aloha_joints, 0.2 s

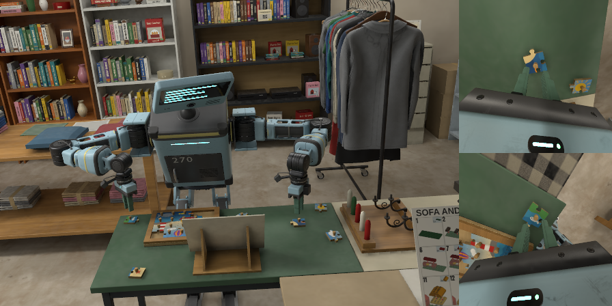R joints 119 70 -92 143 -94 88 -58, 335 -270 71, -1 0 -100, -75 -66 1, 26. L joints 128 83 -100 115 -91 86 93, 424 444 70, 0 0 -100, -88 48 0, 26. Torso joints 329. Base. Camera 1976 233 962, -93 -3 -38, -1 100 -6
[2.237, 1.447, -1.753, 2.000, -1.597, 1.494, 1.620, 0.23, 2.076, 1.222, -1.599, 2.498, -1.644, 1.541, -1.016, 0.23, 0.329, 0.000, 0.000, 0.000]

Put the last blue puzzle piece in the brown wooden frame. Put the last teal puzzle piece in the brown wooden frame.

[2.228, 1.446, -1.757, 1.999, -1.603, 1.482, 1.620, 0.23, 2.064, 1.221, -1.605, 2.496, -1.660, 1.534, -1.016, 0.23, 0.329, 0.000, 0.000, 0.000]
